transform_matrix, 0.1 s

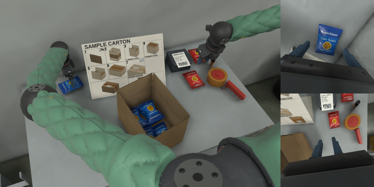R 661 -218 282, 26 0 -97, -1 -100 0, 31. L 984 382 68, 0 0 -100, 98 18 0, 110. Base. Camera 22 385 1110, 55 -25 -80, -39 -92 2
right matrix: 0.967 -0.005 0.256 0.661 -0.004 -1.000 -0.003 -0.218 0.256 0.001 -0.967 0.282; gripper: 0.031
left matrix: -0.177 0.984 -0.001 0.984 0.984 0.177 0.003 0.382 0.003 -0.001 -1.000 0.068; gripper: 0.110
base: 0.000 0.000 0.000

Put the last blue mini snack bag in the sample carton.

left matrix: -0.176 0.984 -0.001 0.984 0.984 0.176 0.003 0.382 0.003 0.000 -1.000 0.053; gripper: 0.106
